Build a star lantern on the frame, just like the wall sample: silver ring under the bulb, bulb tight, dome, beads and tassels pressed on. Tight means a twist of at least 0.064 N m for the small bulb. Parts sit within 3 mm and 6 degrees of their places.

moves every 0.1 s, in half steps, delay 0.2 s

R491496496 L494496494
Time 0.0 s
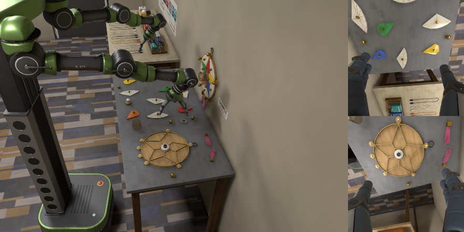C540 R508752552500600500600500505126t500425646i512574647m488574647e448666528 L462752730500600500400500495126t500575645i512426647m488426647e421665674

hold
L497498490500502500500
L505502488501506497500
L513506483500510496500
L520512479499514494500
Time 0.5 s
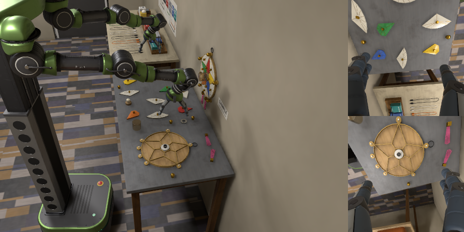C540 R508752552500600500600500505126t500425646i512574647m488574647e448666528 L462752730500600500400500496126t500575645i512426647m488426647e421666674

L526516473499518494500e505550476
L532520467498522492500e504558472
L537524460498526492500e503566466
L540526453498532489500e503572461
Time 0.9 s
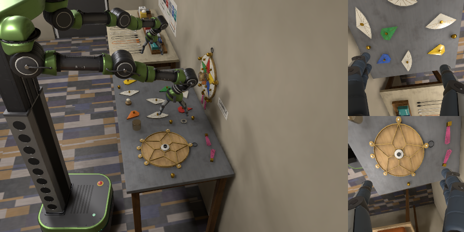C540 R508752552500600500600500505126t500425646i512574647m488574647e448666528 L469756726504600498400504508126t500575645i512426647m488426647e422673670

L540528446498536489500e500576453
L539528437498538489500e498578450
L539530428498542489500
R492496495 L536528420498544489500
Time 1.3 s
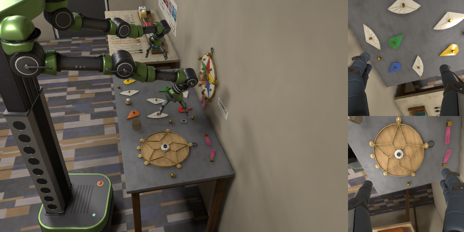C540 R508752552500600500600500505126t500425646i512574647m488574647e448666528 L476761719508600496404509526126t500575645i512426647m488426647e421687663

L530528413499548491500
L522526408499550491500
L512522402500552493500
L502518397502552492500
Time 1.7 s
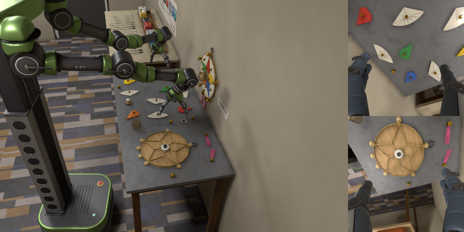C540 R508752552500600500600500505126t500425646i512574647m488574647e447667528 L482766705512599492416514552126t500575645i512426647m488426647e418703652

L491512394503554493500
L480508391503554493500
L468502391504554495500
L457498393505554497500
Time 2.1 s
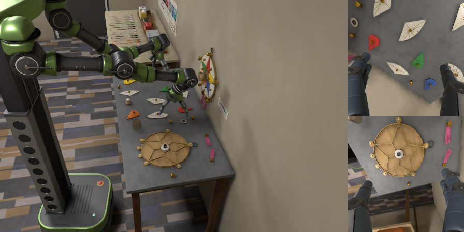C540 R508752552500600500600500505126t500425646i512574647m488574647e447667528 L482769687513599489437516576126t500575645i512426647m488426647e409719639

L448492396506552499500
L439486401506552499500
L431482404507550500500
L425480409508550502500
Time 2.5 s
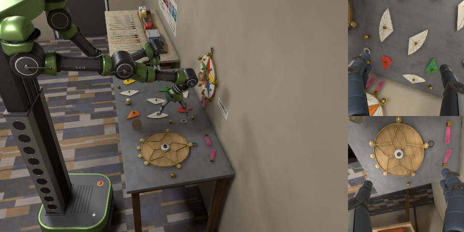C540 R508752552500600500600500505126t500425646i512574647m488574647e447667528 L472768667511599489468514594126t500575645i512426647m488426647e396731626

L419478415508548502500
L417476423508548505500
L417474431508544505500
L419474439509542507500
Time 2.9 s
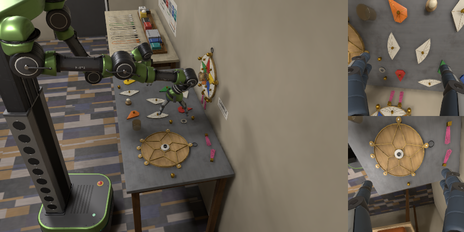C540 R508752552500600500600500505126t500425646i512574647m488574647e447667528 L461765654507599492493509599126t500575645i512426647m488426647e380738617

L423474448509538507500
L431476457508534505500
L437476465508528505500
L446480472507524503500
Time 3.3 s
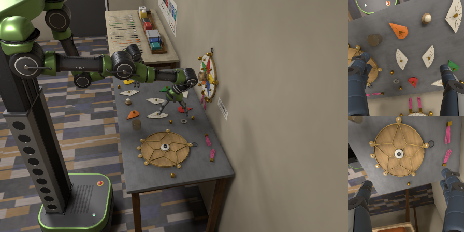C540 R508752552500600500600500505126t500425646i512574647m488574647e447667528 L446760644502600497518503598126t500575645i512426647m488426647e367741612

L457482479505518504500
L467486484504514502500
L480490491
hold
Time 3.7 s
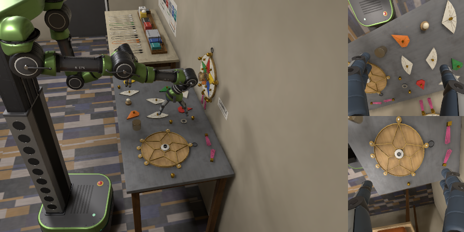C540 R508752552500600500600500505126t500425646i512574647m488574647e447667528 L440757641501600500528500596126t500575645i512426647m488426647e359742610

hold
hold
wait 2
L496498498
L495498496
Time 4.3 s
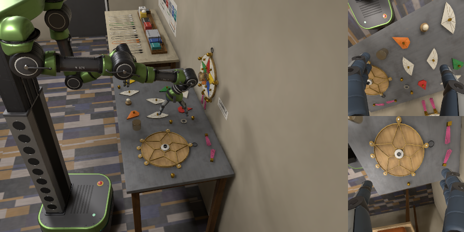C540 R508752552500600500600500505126t500425646i512574647m488574647e447667528 L439757641500600500529500596126t500575645i512426647m488426647e358742610

hold
L496498498
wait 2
R495498496
R499500494502498496500
R508504486506494494500
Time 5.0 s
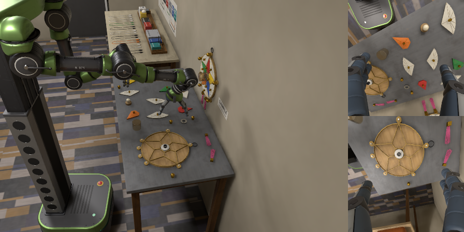C540 R508752552500600500600500505126t500425646i512574647m488574647e447667528 L438757641500600500529500596126t500575645i512426647m488426647e358742610

R519510477508488490500
R531516466511482487500e495554473
R541520455513476483500e494562466
R545524443516472479500e492566458
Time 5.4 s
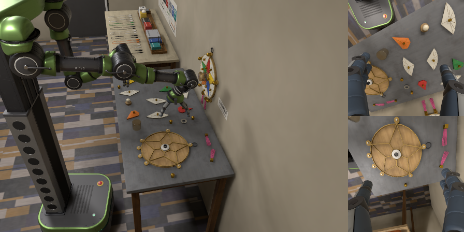C540 R512754549505600505599494512126t500425646i512574647m488574647e448669525 L438757641500600500529500596126t500575645i512426647m488426647e358742610

R547526430518466475500e488570452
R545526420516460472500e482576446
R542524406513454471500e477582442
R533522395510450471500e470586438
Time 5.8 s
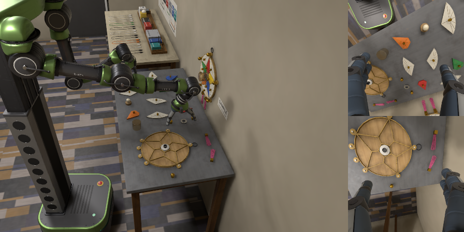C540 R521758539515597516594481528126t500425646i512574647m488574647e445682517 L438757640500600500529500596126t500575645i512426647m488426647e357741610

R520520381506444471500e464588435
R503516372503442473500
R487514364496440474500
R466510357489438478500
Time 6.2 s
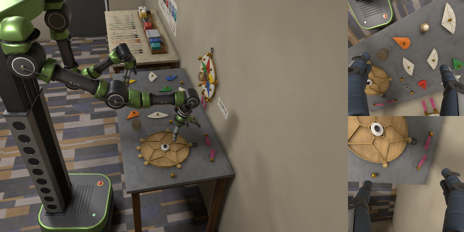C540 R526762520524593528576464554126t500425646i512574647m488574647e439698506 L438757640500600500529500596126t500575645i512426647m488426647e358742610

R448508354484438481500 L497498499
R430504351479440489500
R415500353475442494500
R401496356473446497500
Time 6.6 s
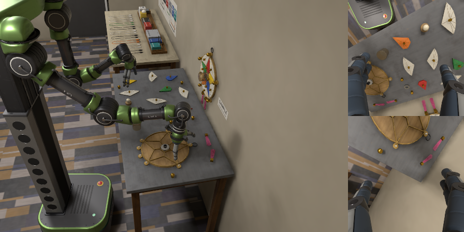C540 R519764495524592530546462580126t500425646i512574647m488574647e427713496 L438757640500600500529500596126t500575645i512426647m488426647e358742610

R390492365472450503500
R383486374469456507500
R382482384469460511500
R385480396470466513500
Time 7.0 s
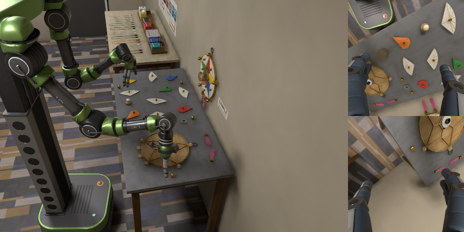C540 R499762468515597519516478596126t500425646i512574647m488574647e413725490 L438757640500600500529500596126t500575645i512426647m488426647e358742610

R392480413474472515500
R403480427476476514500
R417482442480482514500
R432484456486486511500
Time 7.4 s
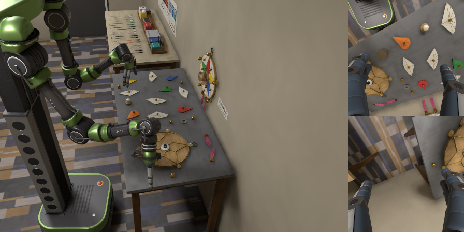C540 R482759453506600507502492600126t500425646i512574647m488574647e401732488 L438757640500600500529500596126t500575645i512426647m488426647e358742610

R453488472491492508500
R472492484494496506500
R487496494
hold
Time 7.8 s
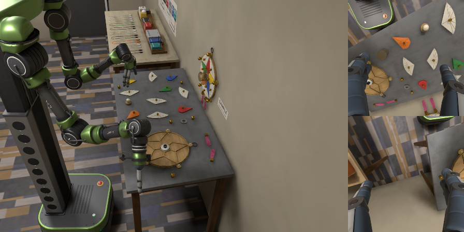C540 R473757447500600501496499600126t500425646i512574647m488574647e395734488 L438757640500600500529500596126t500575645i512426647m488426647e358742610

hold
hold
hold
R497498502
R497496502
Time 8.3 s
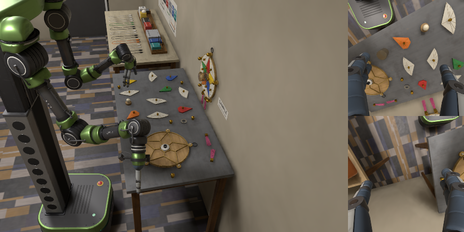C540 R472757447499600500496500600126t500425646i512574647m488574647e395734488 L438757640500600500529500596126t500575645i512426647m488426647e358742610

hold
hold
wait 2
B503506496
B508516488
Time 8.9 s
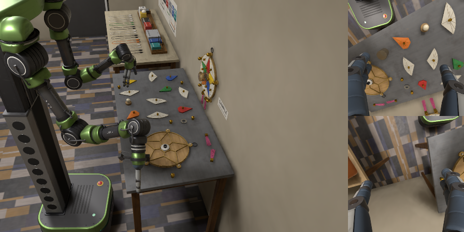C540 R472757447499600500496500600126t500425646i512574647m488574647e395734488 L438757640500600500529500596126t500575645i512426647m488426647e358742610

B515529478
B521539470
B526548464
B529553460
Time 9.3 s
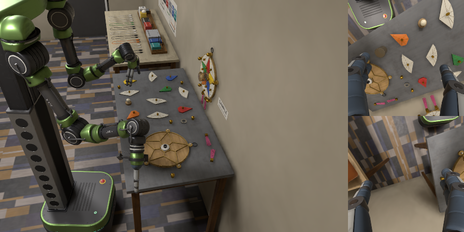C540 R471757449500600501502499600126t500425646i512574647m488574647e397734496 L448756644501600500535499594126t500575645i512426647m488426647e366742619

B530556458
B530555458
B528551460
B524544466
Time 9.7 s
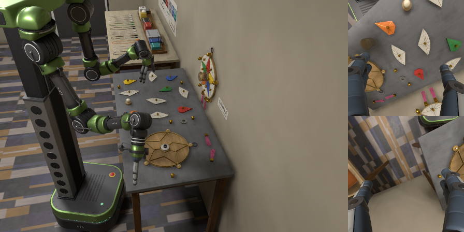C540 R470757459499600500514500599126t500425646i512574647m488574647e401734512 L471757655500600500546500589126t500575645i512426647m488426647e386742639

B519535473
B513524482
B506511491
hold
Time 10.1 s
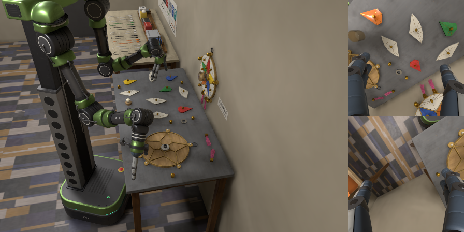C540 R470757464499600500522500598126t500425646i512574647m488574647e405734523 L487757660500600500553500585126t500575645i512426647m488426647e400742650

hold
hold
hold
hold
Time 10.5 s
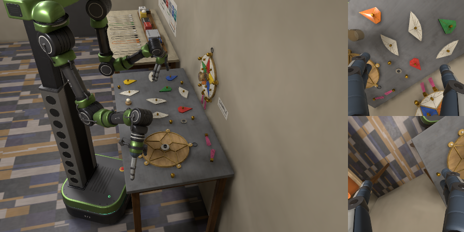C540 R468757462500600500522500598126t500425646i512574647m488574647e405734523 L486756658500600500553500585126t500575645i512426647m488426647e401742650

hold
hold
hold
hold
